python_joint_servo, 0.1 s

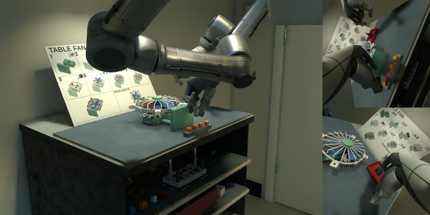R joints 80 57 -122 99 9 -13 93, 647 -196 113, 0 1 -100, 79 61 1, 22, tips 15 24 122, 17 78 123, 7 47 80, -11 44 71. L joints 54 19 -101 114 6 -103 88, 456 -29 71, 17 33 -93, -94 34 -5, 11, tips 17 -31 122, 18 -71 124, 7 -47 80, -11 -43 71. Torso joints 835. Camera -245 675 346, 75 -62 -25, -64 -77 -2
right.servo_j([1.394, 0.991, -2.124, 1.724, 0.150, -0.233, 1.620])
right.gripper.move(0.022)
right.move_thumb(0.015, 0.024, 0.122)
right.move_index(0.017, 0.078, 0.123)
right.move_middle(0.007, 0.047, 0.080)
right.move_ring(-0.011, 0.044, 0.071)
left.servo_j([0.937, 0.324, -1.765, 1.995, 0.104, -1.789, 1.530])
left.gripper.move(0.011)
left.move_thumb(0.017, -0.031, 0.122)
left.move_index(0.018, -0.071, 0.124)
left.move_middle(0.007, -0.047, 0.080)
left.move_ring(-0.011, -0.043, 0.071)
torso.move(0.835)

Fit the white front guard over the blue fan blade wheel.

right.servo_j([1.395, 0.992, -2.125, 1.725, 0.151, -0.233, 1.620])
right.gripper.move(0.023)
right.move_middle(0.007, 0.047, 0.079)
left.servo_j([0.863, 0.401, -1.653, 2.068, 0.111, -1.731, 1.640])
left.move_thumb(0.016, -0.031, 0.122)
left.move_index(0.018, -0.070, 0.124)
